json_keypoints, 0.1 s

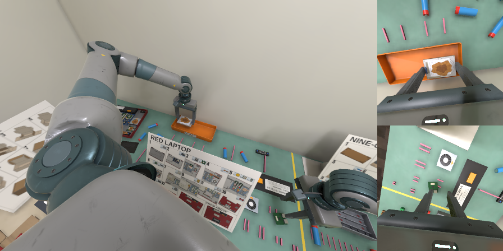R 425 -188 80, 0 0 -100, 86 51 0, 46. L 541 437 57, 1 1 -100, -30 96 0, 99. Base. Head 40 49. Camera 115 51 658, 50 43 -75, 64 -76 0
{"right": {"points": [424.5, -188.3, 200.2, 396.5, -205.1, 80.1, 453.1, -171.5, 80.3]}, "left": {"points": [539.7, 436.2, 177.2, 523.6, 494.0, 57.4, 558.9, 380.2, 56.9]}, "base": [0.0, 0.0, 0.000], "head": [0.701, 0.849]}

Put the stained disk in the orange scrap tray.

{"right": {"points": [409.9, -213.0, 161.6, 385.3, -234.7, 41.5, 434.8, -191.3, 41.6]}, "left": {"points": [539.9, 435.8, 177.4, 525.2, 489.0, 57.6, 557.6, 384.6, 57.2]}}
